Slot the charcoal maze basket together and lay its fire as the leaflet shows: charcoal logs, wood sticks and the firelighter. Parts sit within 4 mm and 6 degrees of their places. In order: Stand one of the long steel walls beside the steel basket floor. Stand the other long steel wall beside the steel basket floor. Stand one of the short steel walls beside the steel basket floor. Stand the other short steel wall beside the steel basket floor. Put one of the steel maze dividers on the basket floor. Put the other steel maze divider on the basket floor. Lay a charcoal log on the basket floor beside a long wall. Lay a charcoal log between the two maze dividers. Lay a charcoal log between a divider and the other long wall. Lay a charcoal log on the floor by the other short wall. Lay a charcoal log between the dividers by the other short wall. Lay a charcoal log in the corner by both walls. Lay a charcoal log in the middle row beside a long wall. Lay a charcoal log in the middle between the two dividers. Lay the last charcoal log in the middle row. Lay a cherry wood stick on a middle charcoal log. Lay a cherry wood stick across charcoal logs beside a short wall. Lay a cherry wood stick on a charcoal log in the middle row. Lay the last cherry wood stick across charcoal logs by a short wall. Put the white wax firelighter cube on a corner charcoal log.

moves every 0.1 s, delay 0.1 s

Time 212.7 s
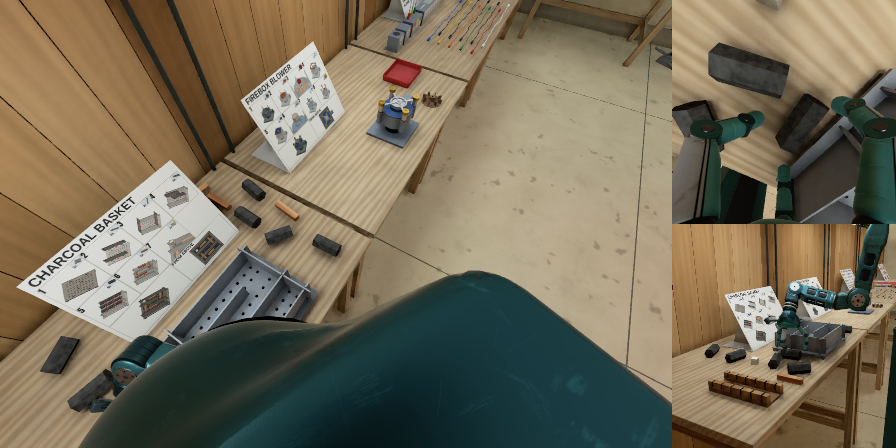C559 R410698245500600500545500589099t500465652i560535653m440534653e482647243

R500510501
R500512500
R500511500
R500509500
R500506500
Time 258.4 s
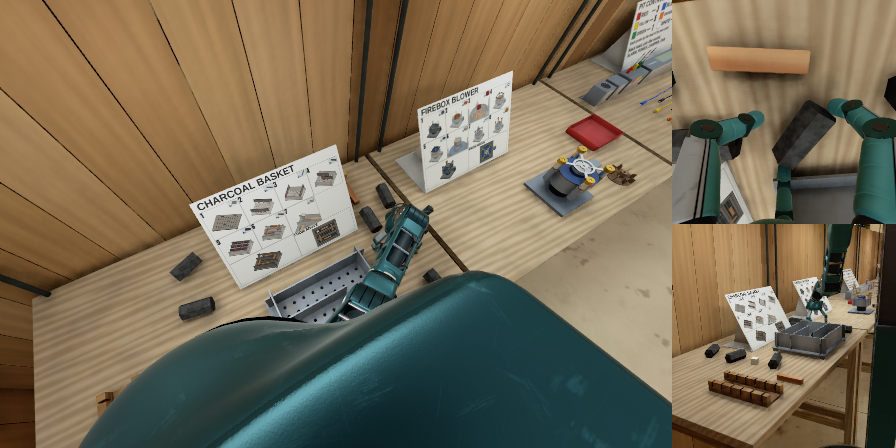C559 R552705353500600499489499401093t500465652i556532652m444532652e518634279

hold
R500500500i491495500m509495500
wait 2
Ri495497500m504498500
Ri492496501m507496501
Ri489494501m510494501
Ri488493500m512493500
Ri486492500m514492500
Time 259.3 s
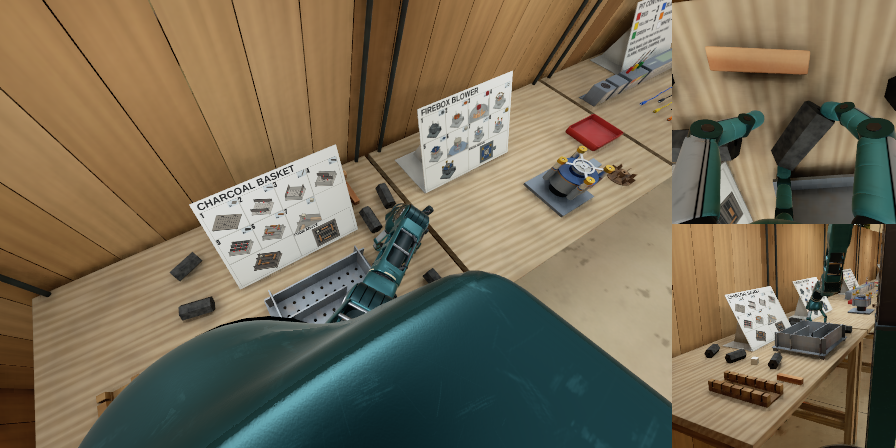C559 R552704353500600499489499401082t500465652i549528653m451528653e518634280

Ri486492499m514492499
Rm514492499
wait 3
R500499500
R500497500
R500495500
R500491500
R500486500
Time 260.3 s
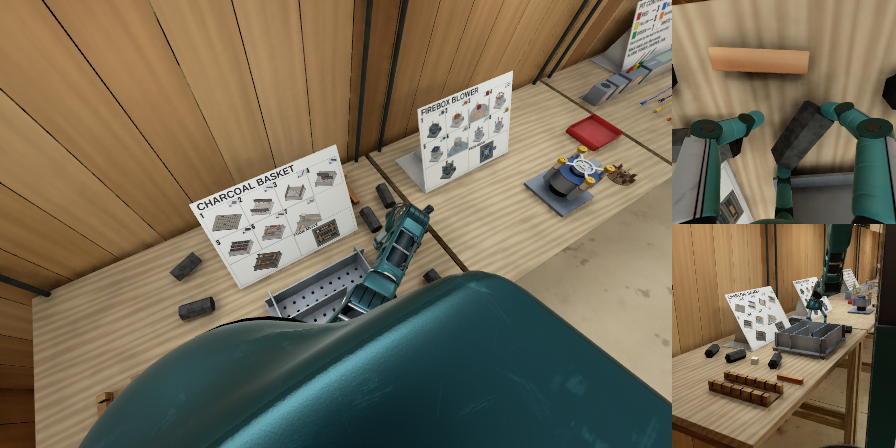C559 R552703353500600499489499401082t500465652i549528653m451528653e518635279

R500478500
R500473500
R500469500
R500468499
R498468498500499500500
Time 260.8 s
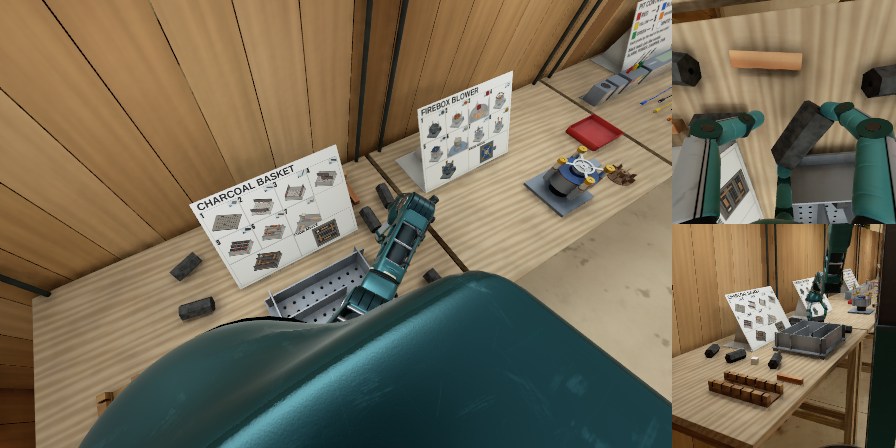C559 R552689353500600500489500401082t500465652i549528653m451528653e517635278

R495471497500497500500
R487477493500495500500
R479485488499492500500
R471492482499488500500
R466497480499486500500
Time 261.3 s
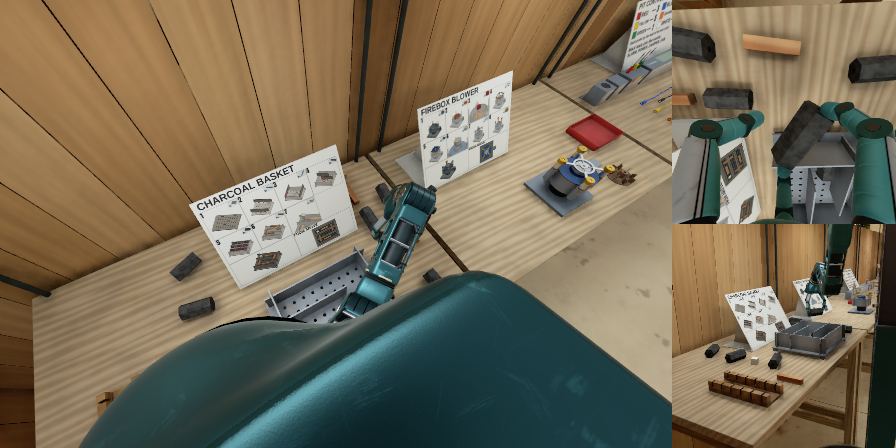C559 R544678348500600500501500400082t500465652i549528653m451528653e514638274

R464499478500485501500
R464499478500485501500
R464499478499485501500
R463499479499485500500
R463499479499485500500
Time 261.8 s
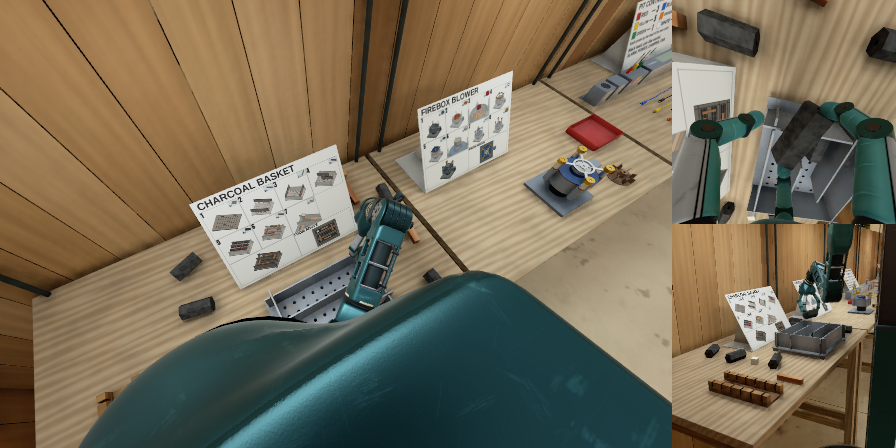C559 R525678337501600500528500404082t500465652i549528653m451528653e505644263

R463499479499485501500
R466500481499487501500
R471502483500490501500
R478503487500493500500
R485504491
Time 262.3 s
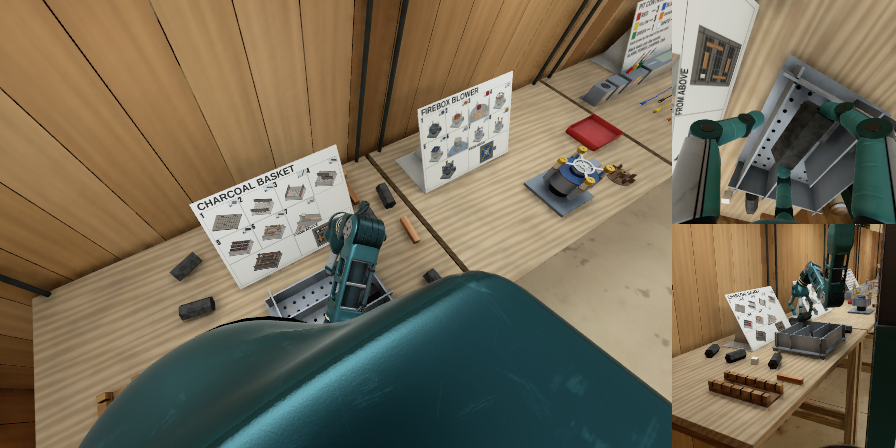C559 R508678328501600500547500412082t500465652i549528653m451528653e500646254

R491504495
R496503497499500501500
R498501499
hold
hold
